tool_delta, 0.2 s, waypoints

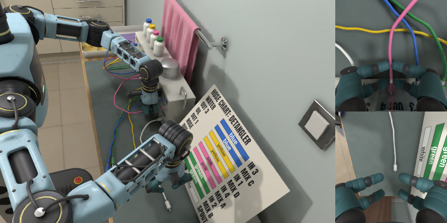R 65 679 385, 0 100 0, 94 0 34, 24, tips 19 -20 109, 19 20 109, -19 20 109, -19 -20 109. L -4 768 774, -1 100 0, -29 0 96, 1, tips 19 7 110, 19 -10 110, -19 -12 108, -19 13 108. Base. Camera 1590, 7 69 72, 99 -10 0

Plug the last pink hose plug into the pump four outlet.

R500500500t500500500i500501499m500500500r500499499 L498500500500500500499t500494495i500509494m500507496r500493496 B500500500
